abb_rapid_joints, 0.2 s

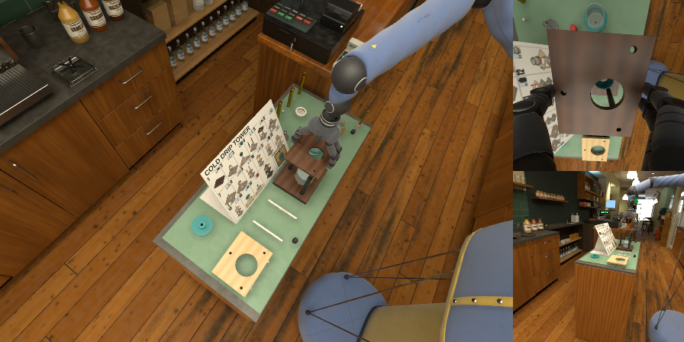R joints 100 45 -115 117 -71 -3 -19, 656 -249 1082, 1 -1 -100, -100 1 -1, 142, tips 0 -84 177, 15 81 178, -15 81 178. Torso joints 929. Base. Camera 583 354 1910, 21 -43 -88, -83 -56 8
MoveAbsJ [99.5,45.2,-115.4,117.3,-70.8,-3.2,-19.2], vmax, fine, tool0;
g_MoveTo 142.1;
Set_thumb [0.0,-83.7,177.3];
Set_index [15.2,80.9,178.3];
Set_middle [-15.2,80.9,178.4];
Set_torso [929.0];
Set_base [0.0,0.0,0.0];

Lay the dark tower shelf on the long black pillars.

MoveAbsJ [99.3,45.2,-115.4,117.1,-70.7,-3.4,-19.2], vmax, fine, tool0;
g_MoveTo 127.2;
Set_thumb [0.0,-60.2,181.4];
Set_index [15.2,61.4,181.9];
Set_middle [-15.2,62.4,181.6];
